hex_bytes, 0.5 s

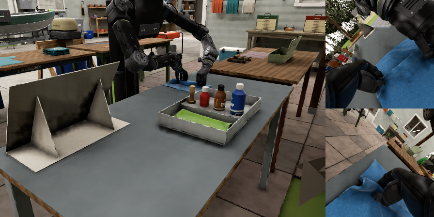R 111 445 1561, 1 100 1, 59 -2 81, 12, tips 14 32 102, 18 54 104, 4 58 105, -11 56 102, -23 58 92. L 232 429 1469, -1 100 -2, 60 2 80, 0, tips 16 -40 102, 19 -52 107, 5 -48 105, -11 -42 102, -23 -44 92. Base. Camera 1260, 0 37 93, 100 0 0

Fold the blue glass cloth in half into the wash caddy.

800800800800800800FEA80C84E7E78007C47F48007C17F68007E08007FE7D4800800800800800800800FFF800800800800800800800800800800800800800800800800800800
